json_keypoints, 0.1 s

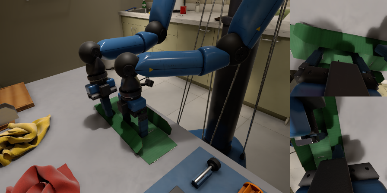R 544 -87 832, 1 24 -97, 100 2 1, 0. L 496 17 814, 1 0 -100, 2 -100 0, 94. Base. Camera 721 437 1229, -47 -71 -53, -81 58 -6
{"right": {"points": [543.0, -116.3, 948.7, 533.6, -87.4, 832.2, 553.6, -87.0, 832.4]}, "left": {"points": [495.6, 16.5, 933.7, 497.5, -40.1, 813.6, 494.9, 73.6, 813.8]}, "base": [0.0, 0.0, 0.000]}

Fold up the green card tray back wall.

{"right": {"points": [544.5, -115.9, 942.8, 533.7, -86.9, 826.4, 554.1, -86.4, 826.4]}, "left": {"points": [495.3, 17.8, 916.5, 496.0, -37.2, 795.5, 494.2, 76.8, 797.4]}}
